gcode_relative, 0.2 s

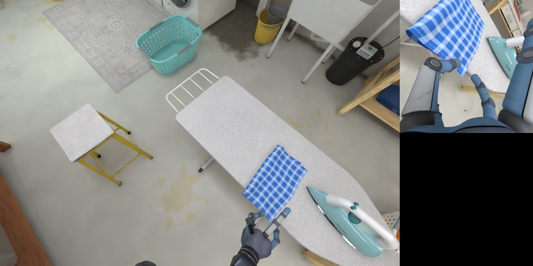R 376 -180 925, 84 -3 -54, 0 -100 6, 35, tips 0 -25 147, 115 0 129, 0 25 146, -115 0 129. Base. Camera 239 40 1653, 25 26 -93, 72 -69 0

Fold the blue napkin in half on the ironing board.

G91 G1 X1.6 Y6.8 Z12.6 A-7.0 B1.4 C3.6 S37.9
M100 (thumb) 0.0 -1.3 0.1
M100 (middle) 0.0 1.1 0.0
